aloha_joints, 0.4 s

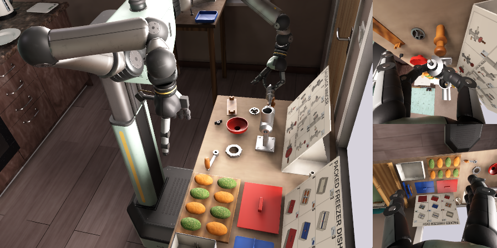R joints 22 130 -3 126 -84 42 29, 311 -453 475, 0 0 -100, 0 100 0, 126, tips 0 -75 145, 23 74 147, 0 74 147, -23 74 147. L joints 90 48 -117 81 -49 38 -67, 535 235 144, -16 -57 -81, 96 -27 0, 14, tips 0 16 143, 23 -88 141, 0 -16 146, -23 -88 141. Torso joints 836. Base. Camera 619 -1113 1154, -28 69 -67, 96 27 -11
[1.567, 0.846, -2.049, 1.414, -0.860, 0.664, -1.172, 0.11, 0.000, 0.016, 0.143, 0.023, -0.088, 0.141, 0.000, -0.016, 0.146, -0.023, -0.088, 0.141, 0.385, 2.265, -0.058, 2.197, -1.464, 0.741, 0.507, 1.00, 0.000, -0.075, 0.145, 0.023, 0.074, 0.147, 0.000, 0.074, 0.147, -0.023, 0.074, 0.147, 0.836, 0.000, 0.000, 0.000]

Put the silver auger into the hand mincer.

[1.561, 0.797, -2.024, 1.401, -0.862, 0.655, -1.137, 0.00, 0.000, -0.011, 0.129, 0.023, -0.089, 0.140, 0.000, 0.029, 0.114, -0.023, -0.089, 0.140, 0.387, 2.264, -0.060, 2.198, -1.465, 0.742, 0.506, 1.00, 0.000, -0.075, 0.145, 0.023, 0.074, 0.147, 0.000, 0.074, 0.147, -0.023, 0.074, 0.147, 0.836, 0.000, 0.000, 0.000]
